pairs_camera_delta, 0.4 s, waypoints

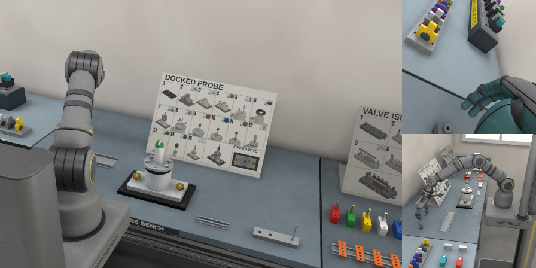R -470 -72 1401, -9 88 47, -76 -37 54, 40, tips 13 13 105, 20 66 106, 5 66 105. Base. Camera 1592, 9 -87 -48

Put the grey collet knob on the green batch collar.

position x=-14 y=+51 z=+46 rotation rx=+0.6 ry=-0.4 rz=-0.2 grip=+1 thumb thumb_x=+0 thumb_y=+0 thumb_z=+0 index index_x=+0 index_y=+0 index_z=+0 middle middle_x=+0 middle_y=-1 middle_z=+0 | base forward=+0 left=+0 turn_left=+0.0
